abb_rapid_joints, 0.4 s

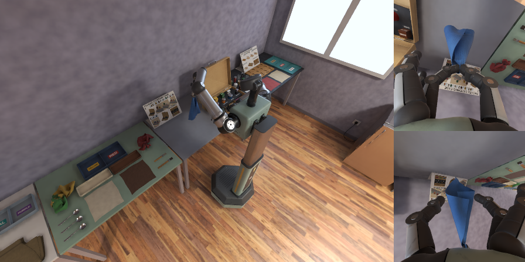R joints 62 55 -104 135 3 -49 -19, 464 -40 262, 64 51 -58, -62 78 0, 58, tips 0 -39 145, 23 102 129, 0 37 146, -23 103 129. L joints 130 10 -122 80 -72 34 80, 616 86 488, 13 4 -99, -25 97 0, 0, tips 0 8 143, 23 -77 145, 0 -4 144, -23 -77 145. Torso joints 890. Base. Camera -470 998 1618, 49 -42 -76, -66 -75 -1
T_ROB_R: MoveAbsJ [61.9,54.8,-103.9,135.2,3.2,-48.9,-19.2], vmax, fine, tool0;
T_ROB_R: g_MoveTo 58.4;
T_ROB_R: Set_thumb [0.0,-38.9,144.9];
T_ROB_R: Set_index [23.0,102.2,129.0];
T_ROB_R: Set_middle [0.0,37.2,146.2];
T_ROB_R: Set_ring [-23.0,102.9,128.9];
T_ROB_L: MoveAbsJ [129.6,10.1,-122.2,79.9,-72.3,34.3,80.0], vmax, fine, tool0;
T_ROB_L: g_MoveTo 0.0;
T_ROB_L: Set_thumb [0.0,7.9,142.9];
T_ROB_L: Set_index [23.0,-77.4,145.1];
T_ROB_L: Set_middle [0.0,-4.5,143.9];
T_ROB_L: Set_ring [-23.0,-77.4,145.4];
Set_torso [890.1];
Set_base [0.0,0.0,0.0];

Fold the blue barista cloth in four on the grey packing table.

T_ROB_R: MoveAbsJ [55.2,55.5,-105.6,130.3,20.5,-36.0,-34.5], vmax, fine, tool0;
T_ROB_R: g_MoveTo 58.8;
T_ROB_R: Set_thumb [0.0,-38.5,145.0];
T_ROB_R: Set_index [23.0,102.4,129.4];
T_ROB_R: Set_middle [0.0,36.8,146.2];
T_ROB_R: Set_ring [-23.0,102.5,128.6];
T_ROB_L: MoveAbsJ [130.2,9.9,-122.2,79.3,-72.8,35.1,79.3], vmax, fine, tool0;
T_ROB_L: Set_thumb [0.0,-7.4,134.4];
T_ROB_L: Set_index [23.0,-77.1,145.2];
T_ROB_L: Set_middle [0.0,19.3,129.0];
T_ROB_L: Set_ring [-23.0,-77.7,145.1];
